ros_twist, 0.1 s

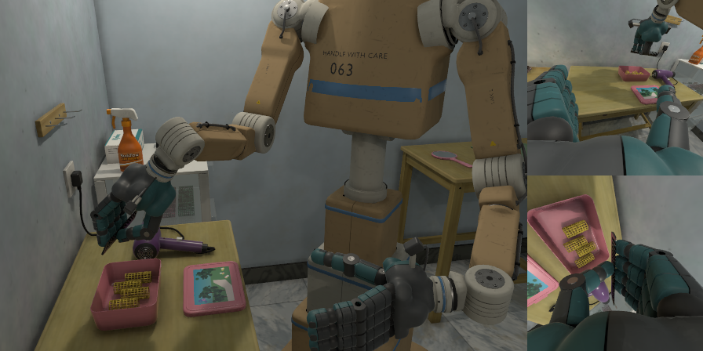R 646 -314 187, 24 -56 -79, 39 -69 61, 0, tips 0 -15 179, 43 8 183, 14 8 183, -14 8 183, -43 8 183. L 577 155 170, 46 -88 -8, -87 -47 17, 156, tips 0 97 180, 43 -94 184, 14 -94 184, -14 -94 184, -43 -94 184. Camera 1136 425 626, -76 -54 -36, -57 82 -1

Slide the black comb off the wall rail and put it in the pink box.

right_twist: {linear: {x: 0.051, y: 0.081, z: -0.139}, angular: {x: 0.50, y: 0.26, z: 0.01}}
right_gripper: {position: 0.000}
right_thumb: {thumb_x: 0.000, thumb_y: 0.000, thumb_z: 0.000}
right_index: {index_x: 0.000, index_y: 0.000, index_z: 0.000}
right_middle: {middle_x: 0.000, middle_y: 0.000, middle_z: 0.000}
right_ring: {ring_x: 0.000, ring_y: 0.000, ring_z: 0.000}
right_little: {little_x: 0.000, little_y: 0.000, little_z: 0.000}
left_twist: {linear: {x: 0.000, y: 0.000, z: 0.000}, angular: {x: 0.00, y: 0.00, z: 0.00}}
left_gripper: {position: 0.156}
left_thumb: {thumb_x: 0.000, thumb_y: 0.000, thumb_z: 0.000}
left_index: {index_x: 0.000, index_y: 0.000, index_z: 0.000}
left_middle: {middle_x: 0.000, middle_y: 0.000, middle_z: 0.000}
left_ring: {ring_x: 0.000, ring_y: 0.000, ring_z: 0.000}
left_little: {little_x: 0.000, little_y: 0.000, little_z: 0.000}
